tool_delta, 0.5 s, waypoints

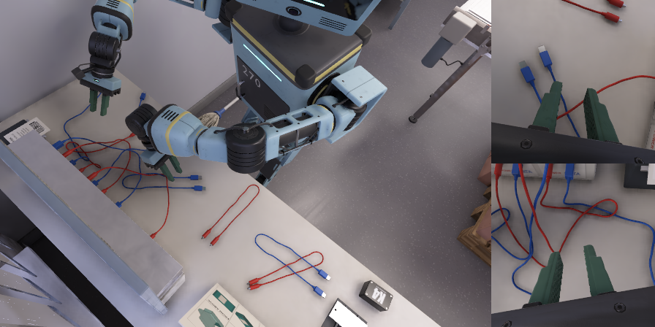R -358 857 656, -18 86 -47, -94 -1 35, 27. L -93 888 456, 40 86 -31, -55 -5 -84, 27. Base. Camera 1008, 13 86 50, 99 -15 0

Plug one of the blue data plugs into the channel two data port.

R499500500 L515462567538500444500 B500500500
